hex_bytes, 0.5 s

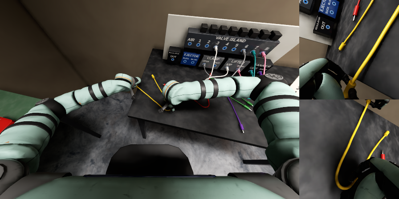R 116 498 248, 37 89 -26, -30 38 87, 13, tips 14 22 90, 15 57 91, 5 37 60. L -93 510 417, -25 93 28, -66 5 -75, 3, tips 15 -28 90, 15 -49 91, 5 -38 53. Base. Head 0 52. Camera 519, 0 85 52, 100 0 0

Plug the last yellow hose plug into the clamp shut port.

6BE8D057B5A5692528D118008008008008008008007FE80D7EA7F87CA7FB75780DFFF800800800800800800800800800800800800800800
